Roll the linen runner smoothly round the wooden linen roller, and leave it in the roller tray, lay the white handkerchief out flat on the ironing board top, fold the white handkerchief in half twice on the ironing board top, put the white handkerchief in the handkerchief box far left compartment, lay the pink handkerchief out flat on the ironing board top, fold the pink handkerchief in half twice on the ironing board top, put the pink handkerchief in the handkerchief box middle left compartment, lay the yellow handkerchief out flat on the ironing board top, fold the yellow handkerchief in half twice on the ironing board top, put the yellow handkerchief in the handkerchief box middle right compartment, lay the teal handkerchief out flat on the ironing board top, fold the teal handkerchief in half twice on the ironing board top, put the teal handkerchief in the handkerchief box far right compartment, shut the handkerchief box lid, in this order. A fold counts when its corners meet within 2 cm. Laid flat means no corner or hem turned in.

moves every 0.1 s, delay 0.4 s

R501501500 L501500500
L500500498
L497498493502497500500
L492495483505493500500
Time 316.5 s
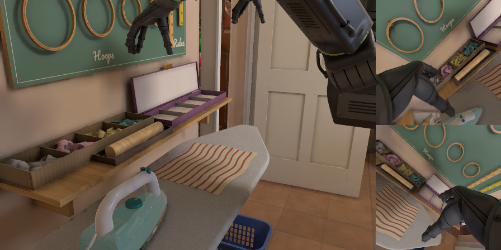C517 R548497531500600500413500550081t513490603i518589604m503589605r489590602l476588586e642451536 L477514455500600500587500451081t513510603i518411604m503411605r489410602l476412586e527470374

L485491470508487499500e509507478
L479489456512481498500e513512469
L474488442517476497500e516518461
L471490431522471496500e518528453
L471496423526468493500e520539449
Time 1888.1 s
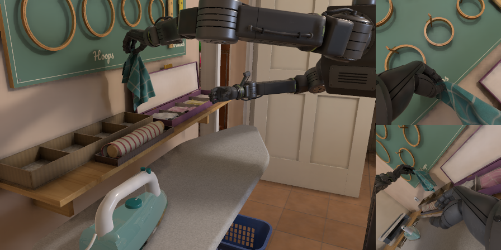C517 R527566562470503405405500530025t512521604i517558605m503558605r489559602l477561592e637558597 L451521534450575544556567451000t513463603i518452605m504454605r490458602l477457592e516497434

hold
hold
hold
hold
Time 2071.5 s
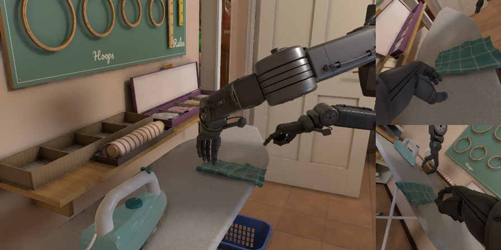C517 R576603515456590496410456493000t528566579i524593602m504534554r492531549l481531546e689579531 L517599482500599486511486402027t512480604i518441606m503441605r489441603l477439592e543522403

L506509528488519502500
L505509527488518502500
L505510525489518502500
L504512523490516502500
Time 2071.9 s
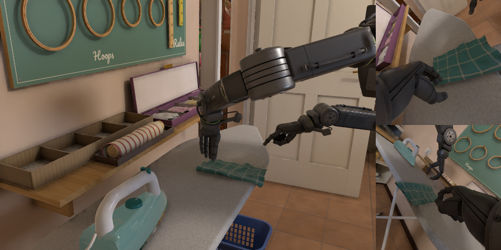C517 R575603515456590496410456493000t528566579i524593602m504534554r492531549l481531546e689579531 L519600492496597475493475404027t512480604i518441606m503441605r489441603l477439592e538523416

L504514522490515503500
L503516518491514504500
L503517514491513504500
L503517508494510503500
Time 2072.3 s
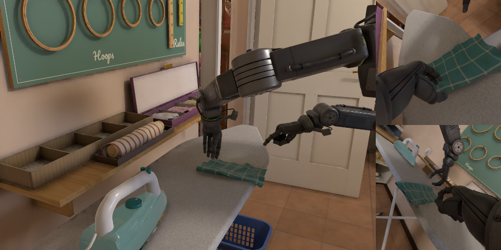C517 R575603515456590496410456493000t528566579i524593602m504534554r492531549l481531546e689579531 L520603500489593464475463411027t512480604i518441606m503441605r489441603l477439592e536525431

L503515505
L502514502
L501513501
L501510500500500501500
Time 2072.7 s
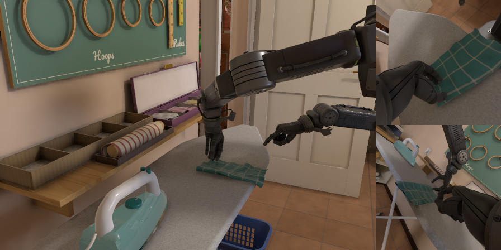C517 R575603515456590496410456493000t528566579i524593602m504534554r492531549l481531546e689579531 L520607506480588457463453420027t512480604i518441606m503441605r489441603l477439592e537528442

hold
hold
hold
hold
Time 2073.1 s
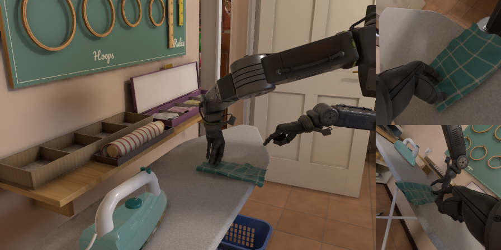C517 R576603515456590496410456493000t528566579i524593602m504534554r492531549l481531546e689579531 L521612507477587456460450423027t512480604i518441606m503441605r489441603l477439592e538530446

hold
L501502500
hold
L501503500
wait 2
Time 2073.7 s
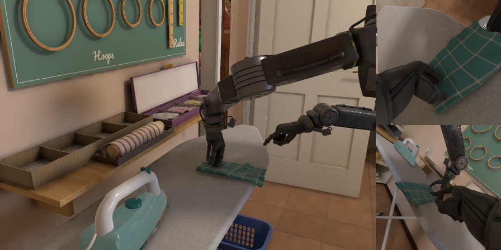C517 R575603515456590496410456493000t528566579i524593602m504534554r492531549l481531546e689579531 L521613507476586456460450423027t512480604i518441606m503441605r489441603l477439592e538531447

L500502499
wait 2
L500501499500499500500m500499500
hold
L499502498500498500500i500498500
L499502498500498500500m500499500
L498501497500498500500
L498501497499498500500
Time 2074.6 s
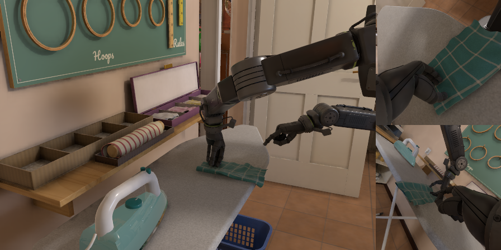C517 R576603515456590496410456493000t528566579i524593602m504534554r492531549l481531546e689579531 L521614507476587456460450423026t512480604i518442605m503442605r489441603l477439592e538531447

L497502497499498500500i499498500
L497502497500497500500
L497501497
L496501496500497500500m500499501
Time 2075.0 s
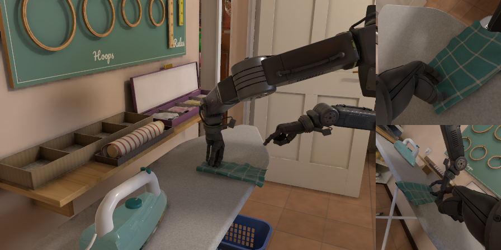C517 R576603515456590496410456493000t528566579i524593602m504534554r492531549l481531546e689579531 L521614507477587456462450422026t512480604i518442605m503441605r489441603l477439592e538531447

L496501495i500498501
L495502495500498501500
L495502495500498501500
L494502495500498501500
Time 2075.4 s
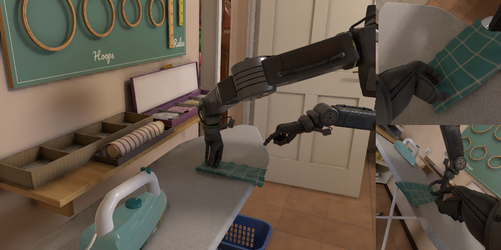C517 R576603515456590496410456493000t528566579i524593602m504534554r492531549l481531546e689579531 L520614506479587455463450421026t512480604i517441605m503441605r489441603l477439592e538531446

L494502494499498500500i501499500
L494502494499498500500
L494502494500498500500
L494501493500498500500i500499501
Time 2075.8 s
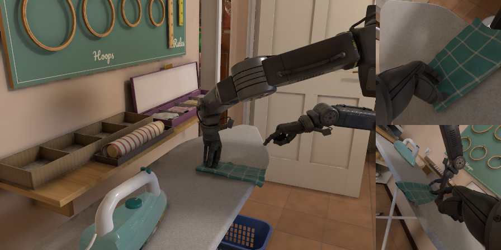C517 R576603515456590496410456493000t528566579i524593602m504534554r492531549l481531546e689579531 L518613505480587454465450421027t512480604i517441605m503441605r489441603l477439592e538531445

L493502493500498500500
L493502493500497500500m499500500
L493502493
L494502493
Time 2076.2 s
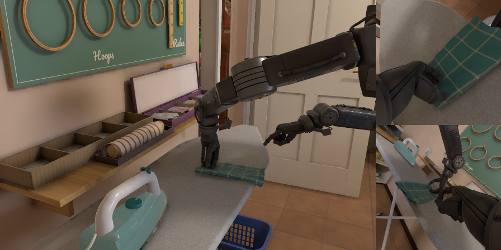C517 R576603515456590496410456493000t528566579i524593602m504534554r492531549l481531546e689579531 L517613504481587454467450420026t512480604i518441605m504441605r489441603l477439592e538531445

Li500498500
Lm501500500
hold
hold
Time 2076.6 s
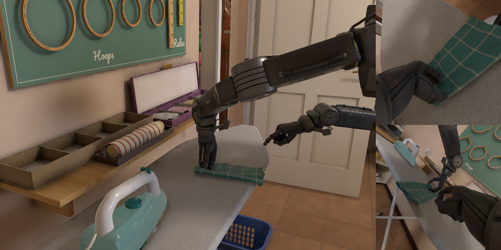C517 R576603515456590496410456493000t528566579i524593602m504534554r492531549l481531546e689579531 L515613502482587454469450419026t512480604i518442606m503441605r489441603l477439592e538531443

hold
hold
hold
L500502499
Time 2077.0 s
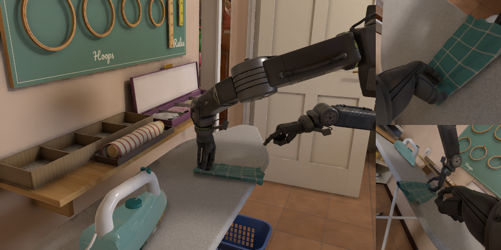C517 R576603515456590496410456493000t528566579i524593602m504534554r492531549l481531546e689579531 L513613501482587454469450419026t512480604i518442605m504441605r489441603l477439592e538531443

Li499498500
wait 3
L501502499499501500500i500498500
L501502499499502500500
L501502499500503500500
L502501498500503501500m499500500
L502501498500503501500
L503502497500503500500i501499501
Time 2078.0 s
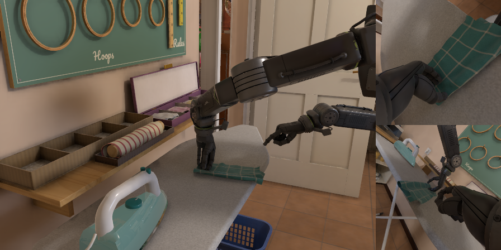C517 R576603515456590496410456493000t528566579i524593602m504534554r492531549l481531546e689579531 L513614501482587453469450419026t512480604i517441605m504442605r489441603l477439592e538531443

L503502497500503500500m500499500
L503502497500503500500
L503501497500503500500
Lm501499500
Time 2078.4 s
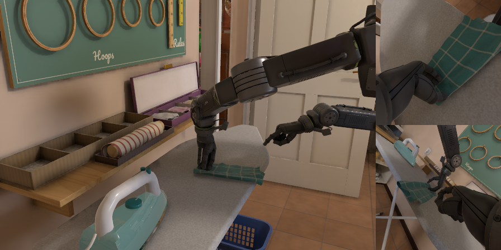C517 R576603515456590496410456493000t528566579i524593602m504534554r492531549l481531546e689579531 L514613500480586454467450420026t512480604i517441605m503442605r489441603l477439592e538531442

Li500497500
hold
hold
hold
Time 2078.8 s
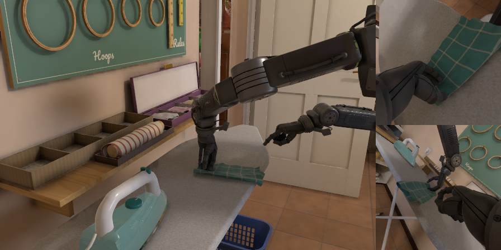C517 R576603515456590496410456493000t528566579i524593602m504534554r492531549l481531546e689579531 L514614500479587455464450421026t512480604i518442605m503442605r489441603l477439592e538531442

L501497500i500498501
L501493500m500500501
L501490500
L501489500i500501500m500501500
L505489499
L510489499500499500500
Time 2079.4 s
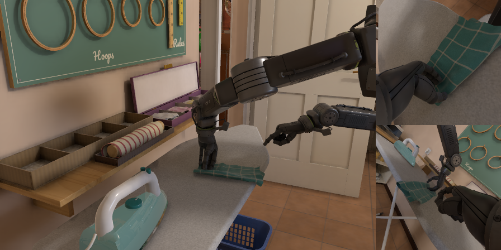C517 R576603515456590496410456493000t528566579i524593602m504534554r492531549l481531546e689579531 L514613500478587455464450421027t512480604i518441605m504441605r489441603l477439592e538531441

L518490498501498499500
L524491498
L529492497502498499500
L532493496501498499500
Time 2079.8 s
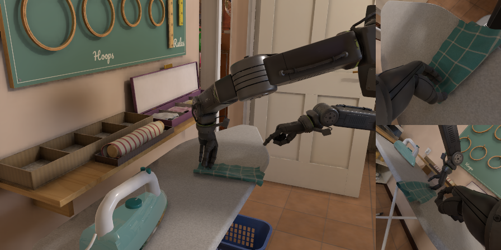C517 R575603515456590496410456493000t528566579i524593602m504534554r492531549l481531546e689579531 L514610500478587455464450421027t512480604i518440606m504441605r489441603l477439592e537529440

L533495496501498499500
L533496496501498499500
L534499497501498499500e500497491
L534501498501497499500
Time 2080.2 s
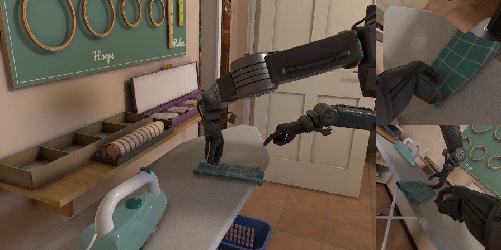C517 R575603515456590496410456493000t528566579i524593602m504534554r492531549l481531546e689579531 L521607499480587456465451420027t512480604i518441606m504442605r489441603l477439592e537528436

L534504498501497499500
L534506499501497499500
L533508499501498499500
L531508499501498499500
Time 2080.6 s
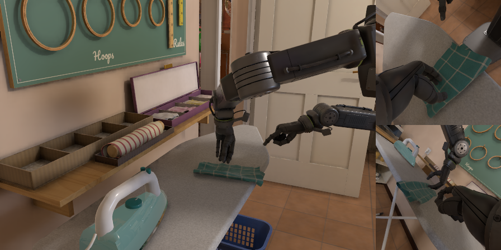C517 R575603515456590496410456493000t528566579i524593602m504534554r492531549l481531546e689579531 L530606498481588456466452419027t512480604i518441606m504442605r489441603l477439592e536527432

L525508499501498499500
L519508498501497499500
L512509499
L507509499
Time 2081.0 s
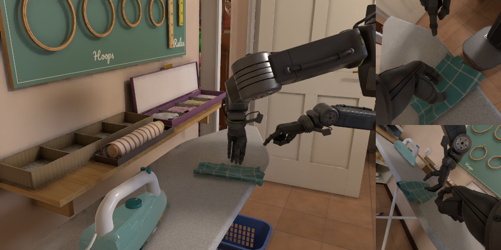C517 R576603515456590496410456493000t528566579i524593602m504534554r492531549l481531546e689579531 L540607498483588457468453418027t512480604i518441606m504442605r489441603l477439592e537527431

L504509499
L503509500
L502509500
L502509501
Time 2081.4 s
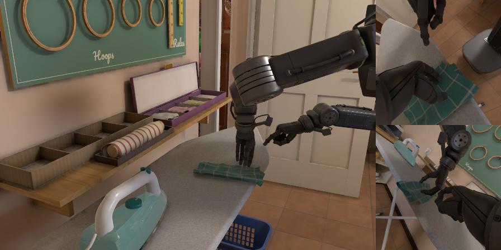C517 R576603515456590496410456493000t528566579i524593602m504534554r492531549l481531546e689579531 L547609497485589457470454416027t512480604i518441606m504442605r489441603l477439592e537530430

L501507500
hold
hold
hold
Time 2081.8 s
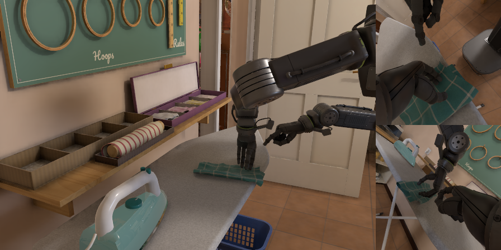C517 R576603515456590496410456493000t528566579i524593602m504534554r492531549l481531546e689579531 L548612497485589457470455416027t512480604i518441606m504442605r489441603l477439592e538531431

hold
hold
hold
L500501500
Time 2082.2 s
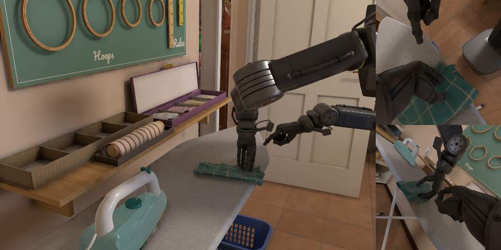C517 R576603515456590496410456493000t528566579i524593602m504534554r492531549l481531546e689579531 L548613497485589457470455416027t512480604i518441606m504442605r489441603l477439592e538532431

hold
hold
Li500501499
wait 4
L501502500
L501503500
hold
L501503499
Li500499501
Lm499499500
L500502499
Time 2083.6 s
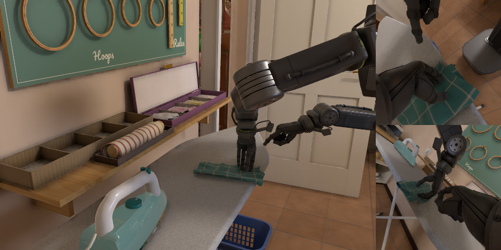C517 R576603515456590496410456493000t528566579i524593602m504534554r492531549l481531546e689579531 L548614497485589457470455416026t512480604i518442605m504442605r489441603l477439592e538532431

hold
L500502499500502500500i500497501m500498501
L500502498
L501502497500503501500
L501502497499503501500
L501502496499504500500i501497500
L501502495499504500500
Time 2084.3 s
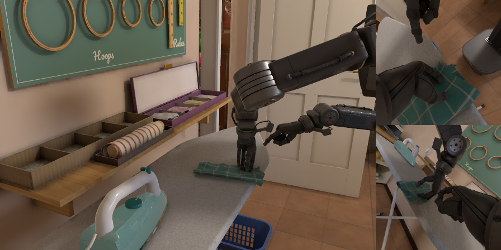C517 R576603515456590496410456493000t528566579i524593602m504534554r492531549l481531546e689579531 L548614498485589458470455416025t512480604i517443605m503442605r489441603l477439592e538532431

L501502494500504500500
L502502494
L502502493500503500500
L502502493499503500500m501499500
